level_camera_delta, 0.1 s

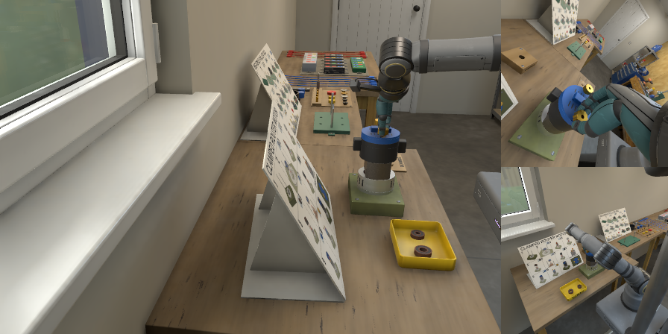R 305 368 1043, -1 100 1, 30 0 95, 17, tips 12 24 104, 18 53 106, 3 54 105. Base. Camera 575, 0 40 91, 100 1 0

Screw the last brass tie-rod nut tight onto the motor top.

R501501500499520499485t502519494i499486495m500493498 B500500500
